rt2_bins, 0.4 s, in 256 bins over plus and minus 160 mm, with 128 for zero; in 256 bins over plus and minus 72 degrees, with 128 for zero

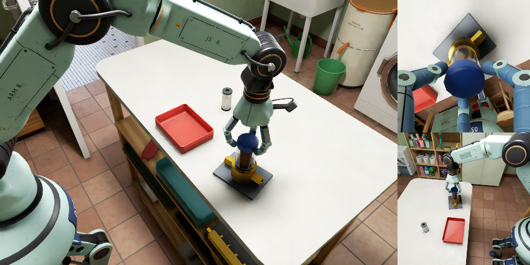R 528 -201 147, -1 0 -100, -85 -53 1, 54, tips 0 -33 147, 31 18 146, -31 18 147. Camera 137 -587 720, 37 60 -71, 85 -53 -1

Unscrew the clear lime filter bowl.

0 128 128 128 129 127 184 192 128 146 120 106 115 117 151 116 116
